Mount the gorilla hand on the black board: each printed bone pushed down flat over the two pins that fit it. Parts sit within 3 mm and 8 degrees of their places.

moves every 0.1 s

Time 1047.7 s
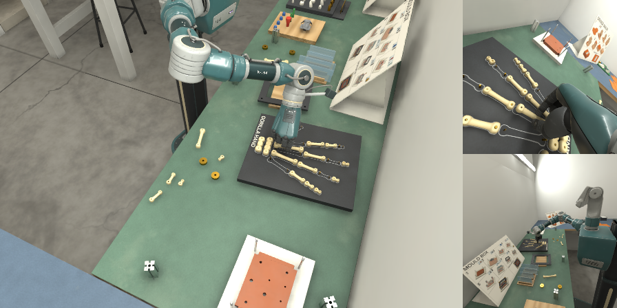C553 R547707410502600500470501405000t515536625i516556625m507545562r490543556l478542551e475632424

R500499501
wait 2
R500497501
R500495501500500499500
hold
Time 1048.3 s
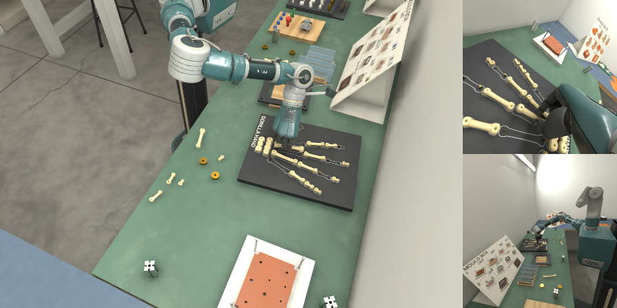C553 R547705409503600500470501405000t515536625i516556625m507545562r490543556l478542551e475632424

R501498501
R501500501
R501501501
R500501501
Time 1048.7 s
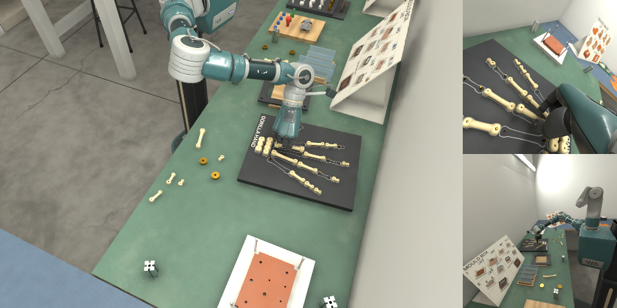C553 R547706409503600500470501405000t515536625i516556625m507545562r490543556l478542551e475632424

R500501500
R500501501
R500502502
hold
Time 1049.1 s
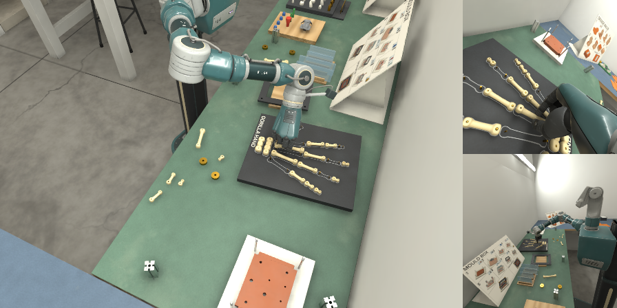C553 R547707409503600500470501405000t515536625i516556625m507545562r490543556l478542551e475632424

R499500502
hold
hold
hold
R499497502499501499500
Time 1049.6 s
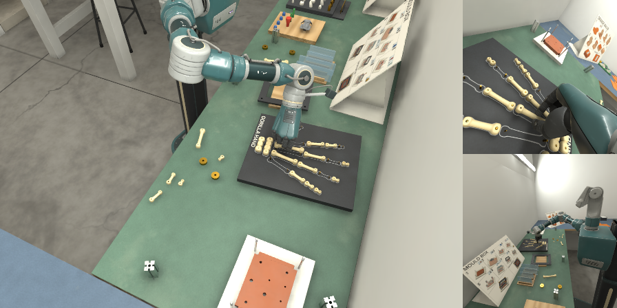C553 R547707409503600500470501405000t515536625i516556625m507545562r490543556l478542551e475632424

R498495502
R499495502499502499500
R500497501500502499500
R500500501
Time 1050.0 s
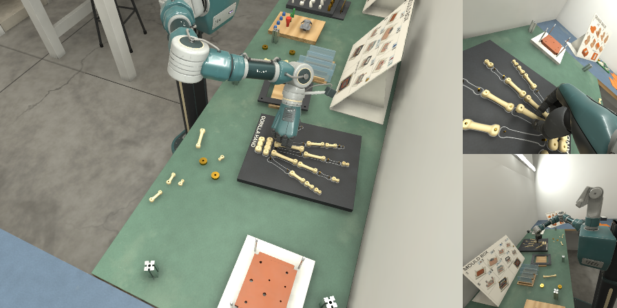C553 R547705409505600500468501405000t515536625i516556625m507545562r490543556l478542551e474632424

R499501501500501500500
R499501502
R499501502
hold
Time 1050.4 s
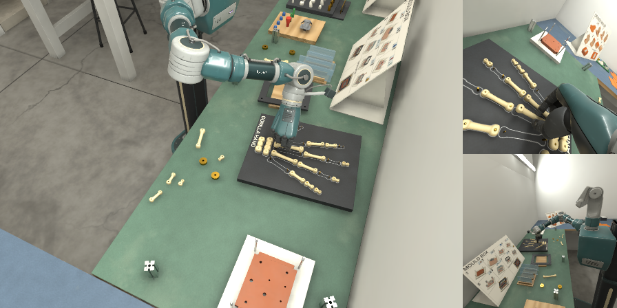C553 R547706409505600499467501406000t515536625i516556625m507545562r490543556l478542551e474632424

R500501501
R500501501
hold
hold
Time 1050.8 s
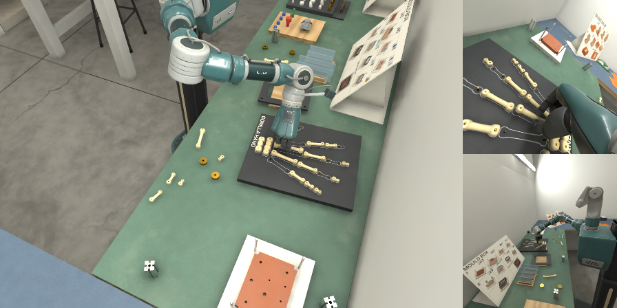C553 R547707409505600499467501406000t515536625i516556625m507545562r490543556l478542551e474633424

hold
R500498501
R500496501
R500495501
R500495502
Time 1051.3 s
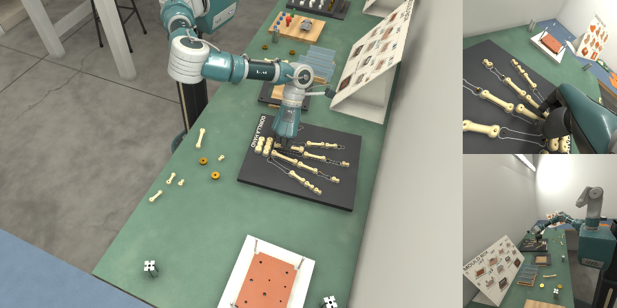C553 R547706409505600499467501406000t515536625i516556625m507545562r490543556l478542551e474632424

R499495501
R499496501500500499500
R499497501
hold
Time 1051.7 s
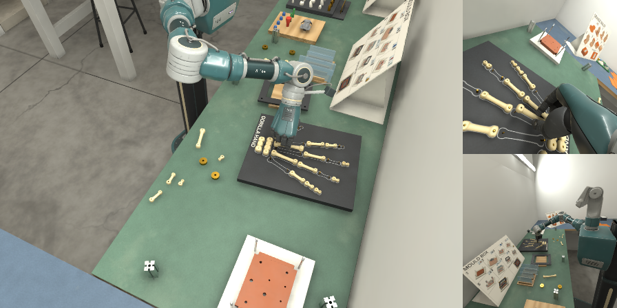C553 R547704409506600500467501406000t515536625i516556625m507545562r490543556l478542551e473632423

hold
hold
R502501502501500502500
R503503502503500504500
R503503503503500503500
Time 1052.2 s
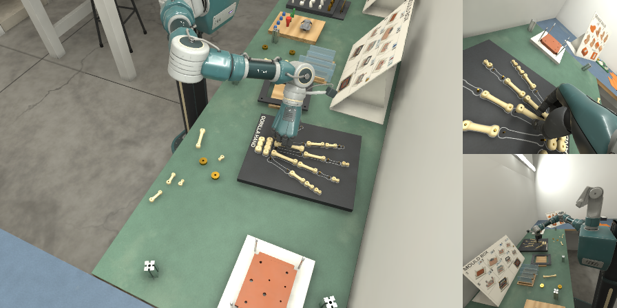C553 R547705409503600501467502406000t515536625i516556625m507545562r490543556l478542551e475632424

R501502502
R499502502
R499502501
R498503500
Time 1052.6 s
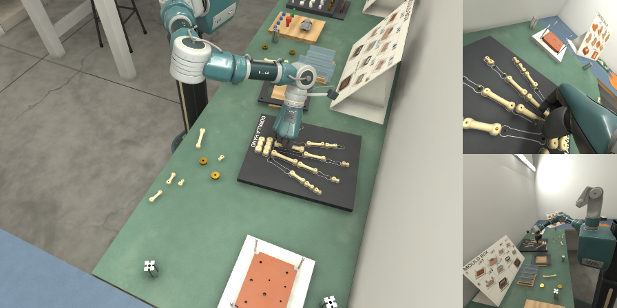C553 R547706410502600503467503406000t515536625i516556625m507545562r490543556l478542551e475633424

R498503500
R499502501
Re503498501
R501500502
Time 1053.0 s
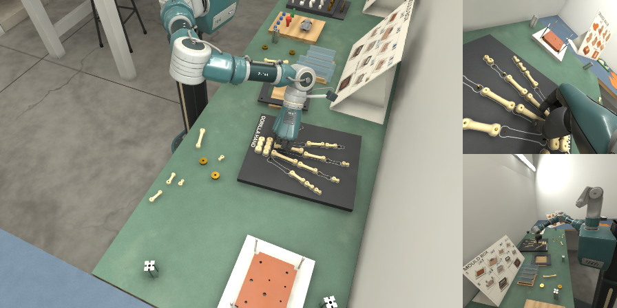C553 R547707409502600503467503406000t515536625i516556625m507545562r490543556l478542551e475633424

hold
hold
hold
R500502501
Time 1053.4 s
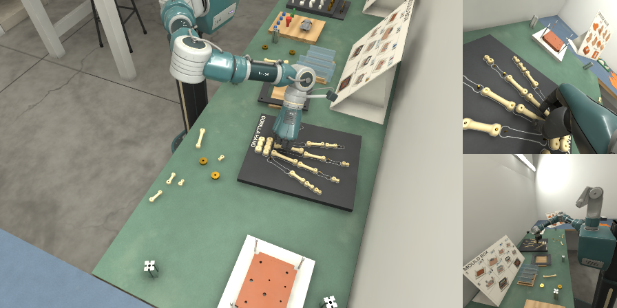C553 R547707409502600503467503406000t515536625i516556625m507545562r490543556l478542551e476633424

R500505501
R499507501500500499500
R500506501
hold
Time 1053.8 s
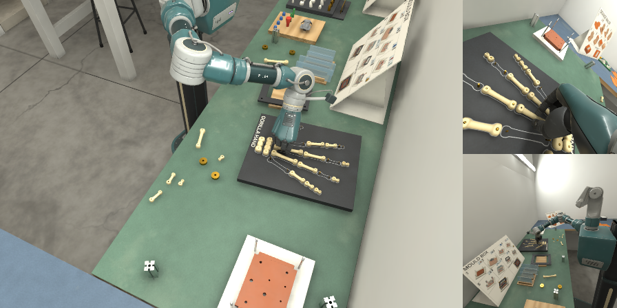C553 R547709409503600503467504406000t515536625i516556625m507545562r490543556l478542551e476634424

R500500501
hold
hold
Rt501507498i501494498
Rt500501500i500500501
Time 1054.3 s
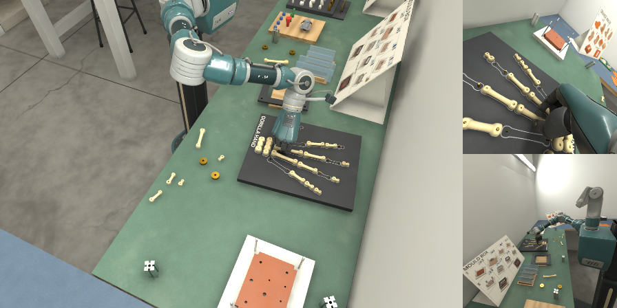C553 R547710409503600503467504406000t515536625i516557626m507545562r490543556l478542551e476634424

Rt500499500i500501500
Rt500498500i500501500
Rt500498500i500502499
R500499502t500497500i499503500
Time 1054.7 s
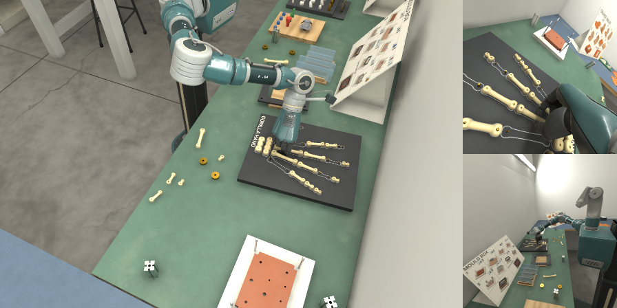C553 R547710409503600503467504406003t514534625i516559625m507545562r490543556l478542551e476634424

Ri499502500
Ri500501500m500500502r500500503l500499501
Rt501500500m500499507r500498506l501498505
Ri500501500m500499505r500499503l500498504
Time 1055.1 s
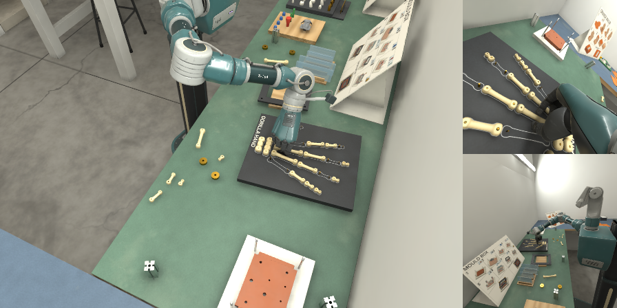C553 R547710409503600503467504406005t515532625i516561626m507544567r490542560l478540554e476634424

Rm499499507r500498505l501499506
Rm499500505r500499504
R500496501m500500505r500498503l501499503
R500490501m500500502r500500502
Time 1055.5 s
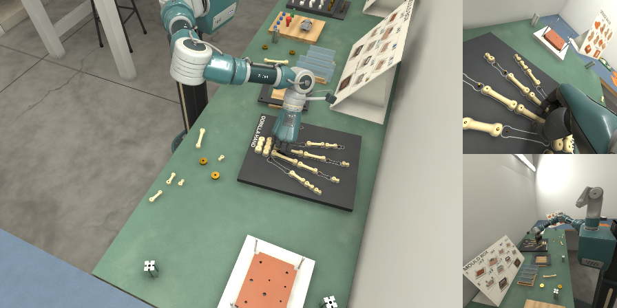C553 R547709409503600503467504406005t515532625i516561626m506544573r490540565l479539559e476634424

R491484503499494500500m500500502l500500501
R475481506499484501500r500500501
R457484508499473501500r500500501e437491495
R445490508500466500500
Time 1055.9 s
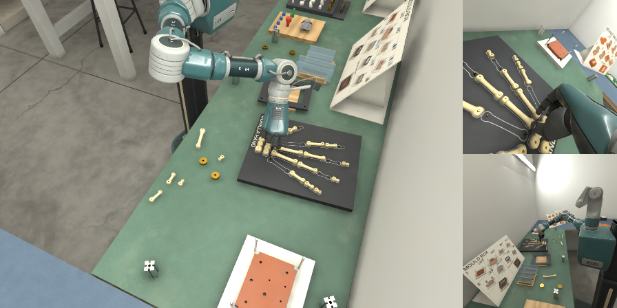C553 R536703411502600502492502400005t515532625i516561626m506544575r490540566l479539560e462631422

R439497509500462500500
R438501511500461501500
R440501513500460501500
R443500515500460501500
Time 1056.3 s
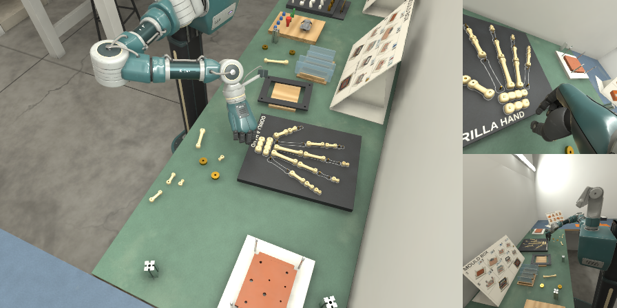C553 R511703415500600503545503411005t515532625i516561626m506544575r490540566l479539560e422639429

R445499515500461500500
R447502513500462500500e428533560
R447504511499464500500e442519561
R448506512499465500500e453507558
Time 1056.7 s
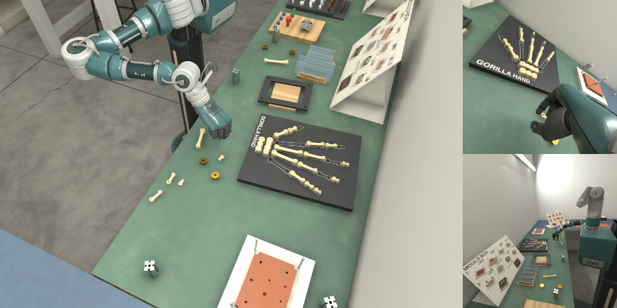C553 R490704420498600501584502445005t515532625i516561626m506544575r490540566l479539560e393652452

R452506512499467500500
R459507510499472500500
R469507507500477500500
R479507505500484500500
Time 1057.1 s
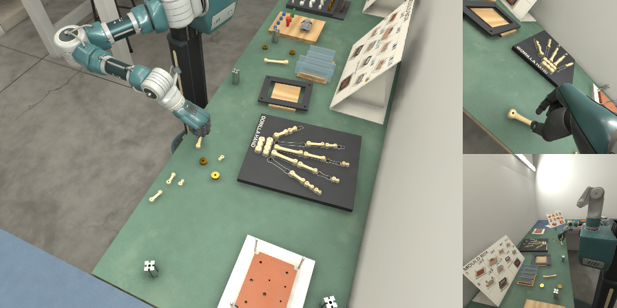C553 R474706424499600500598501479005t515532625i516561626m506544575r490540566l479539560e382654469

R487505503500490500500
R494503502
hold
hold
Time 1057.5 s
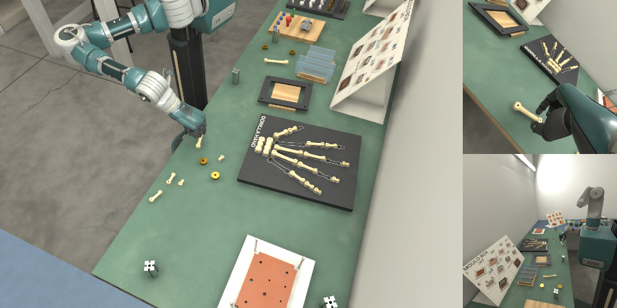C553 R472707424499600499599501484005t515532625i516561626m506544575r490540566l479539560e380654471

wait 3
R501500500
hold
hold
R500500501
hold
R501500501
R506505505t500497500i500503500
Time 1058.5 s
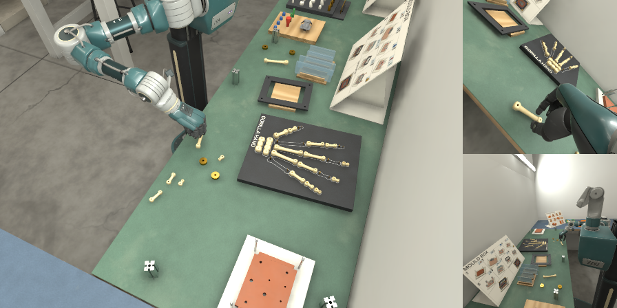C553 R472708424499600500599501484005t515532625i516561626m506544575r490540566l479539560e380654471

R512511509e503500494
R512514509e503502494
R507513505i499501500
R501512502
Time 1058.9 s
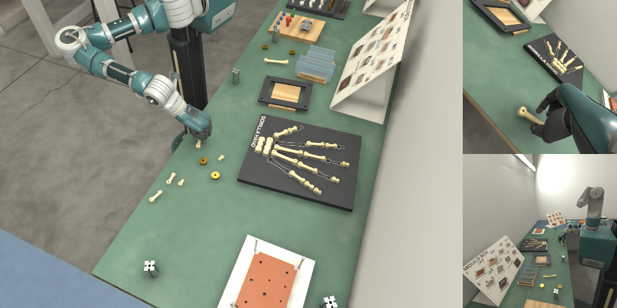C553 R475713426499600500599501484009t515529625i515564626m506544575r490540566l479539560e382654469

R499511501
R499508501
R500504501
R500503502
Ri500501500
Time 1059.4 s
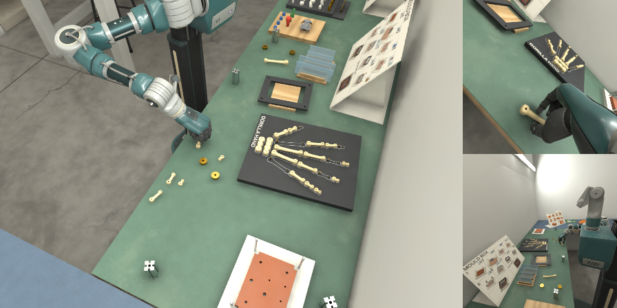C553 R475715427499600499599500484009t515529625i515564625m506544575r490540566l479539560e382654469

Rt500500499
hold
R500503501
Rt500504500i500497500
Ri500496500
hold
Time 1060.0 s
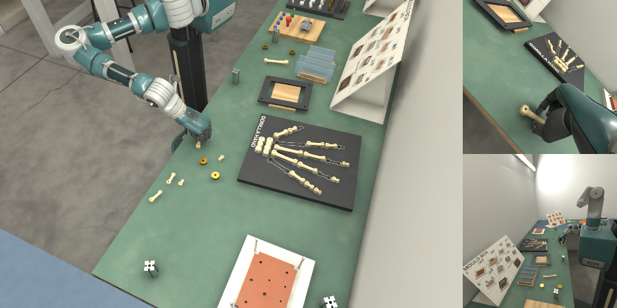C553 R475715426500600499599500484005t515533624i515562626m506544575r490540566l479539560e381654469

Rt500503500i501495500
Rt500503500i501494500
Rt500503501i501494500
Rt500503500i501492499
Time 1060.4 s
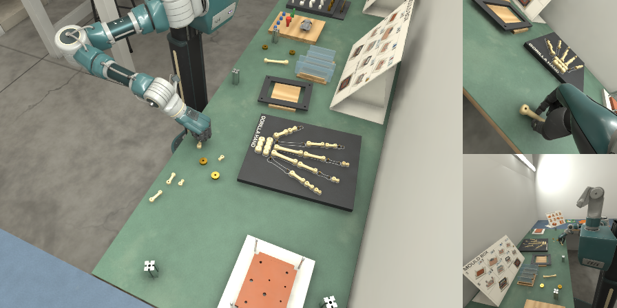C553 R475715426500600499599500484001t515536625i515560627m506544575r490540566l479539560e382654469

Rt500504500i501491499
Rt500505500i501490499
Rt500503499i501492498m500500499
Rt501508497i502488495m500500497r500500498l500500498
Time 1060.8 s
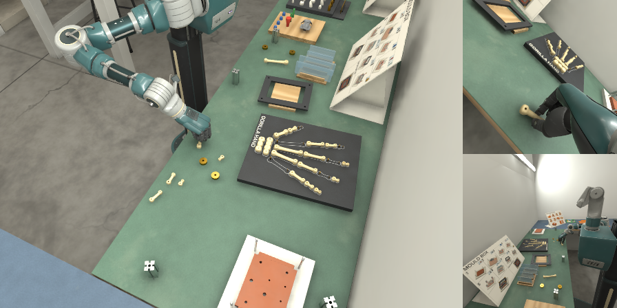C553 R475715426500600499599500484000t515537625i516557627m506544574r490540566l479539560e381654469

Rt501512495i503485494r500500497l501500497
Rt502514495i503485494m500500497r500500497
Rt501514495i503483494m500500497r500500497l501501497
Rt501513496m500500497r500500497
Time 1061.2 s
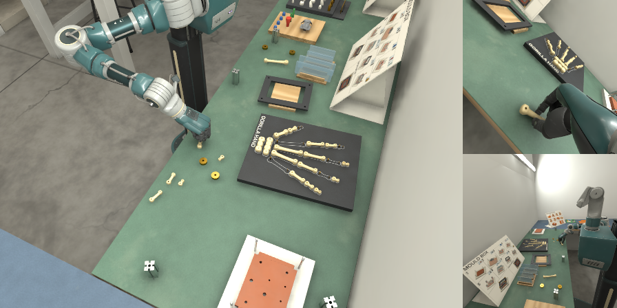C553 R475715426500600499599500484000t515538624i516558627m506544570r490540562l479540556e382654469

Rm500500497r500500497l500500498
Ri503482494m500500497r500500497l500500498
R498502502
R498499503m500500497r500501497l500501498
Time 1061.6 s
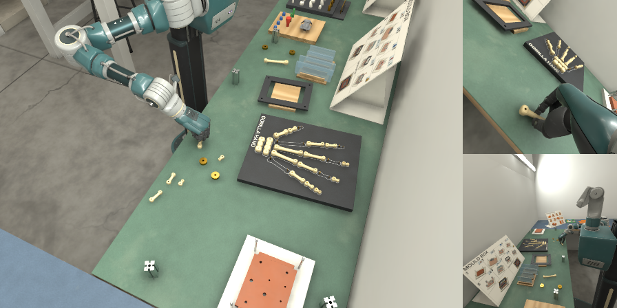C553 R475715426500600499599500484000t515538624i517558627m506544566r490540559l479540553e381654469

R498494503
R500489502t502513495m500500497l500501498
R500484501
R500484502m500501498r500501499l500501499
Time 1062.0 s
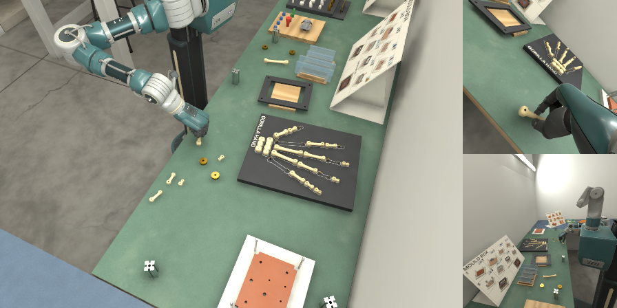C553 R474710427499600500599501484000t515537624i517557627m506544563r490541557l478541551e381654470

R500489501
hold
Rt503514496i501484494r499502499
R501500501
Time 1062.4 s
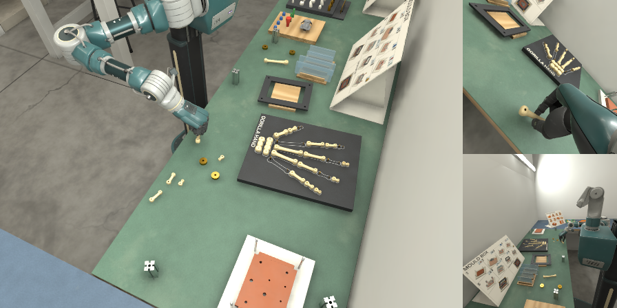C553 R474709427499600500599501484000t515537625i516557627m506545562r490543556l478542551e381653470

hold
hold
R508498498500497500500e505503491
R517495493500494500500
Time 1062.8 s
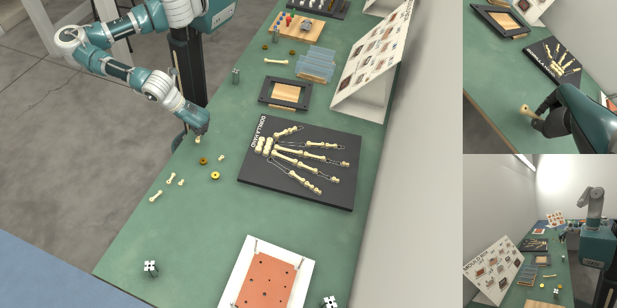C553 R476708426499600500599501487000t516537625i516557627m506545562r490543555l478542551e381654469

R532490485500488500500
R543487480500482500500
R553485476501477500500
R558486474501476500500
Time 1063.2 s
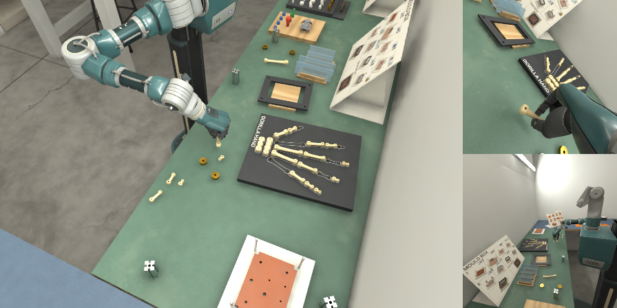C553 R493703418499600501599501513000t516537625i516557626m506545562r490543555l478542551e394650449

R559489474500475500500
R558493474500474500500
R556499475500474500500e573481460
R555503476500474499500e577485467
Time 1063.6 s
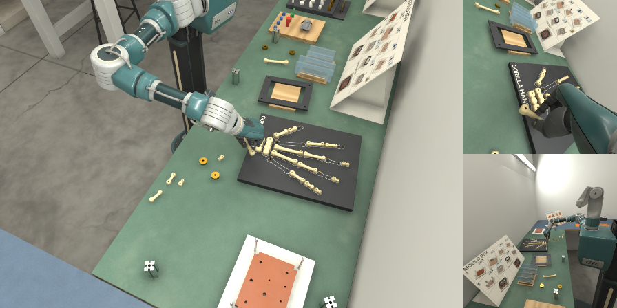C553 R514701408498600501590501543000t516537625i516557626m506545562r490543555l478542551e422642429

R552505477499476499500
R548506479499479500500
R539507482499484500500
R529507487500488500500
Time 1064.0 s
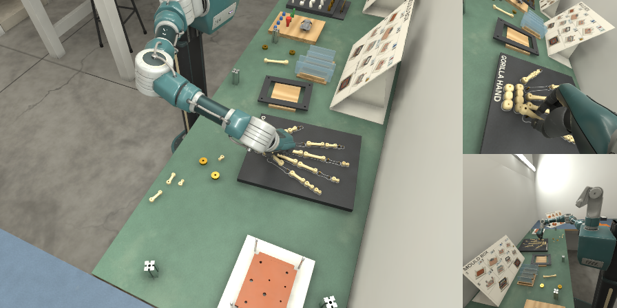C553 R535704398498600501572501569000t516537625i516557626m506545562r490543555l478542551e451641421

R517505492500492500500
R509503496500495500500
R503501498
R501500500499499500500
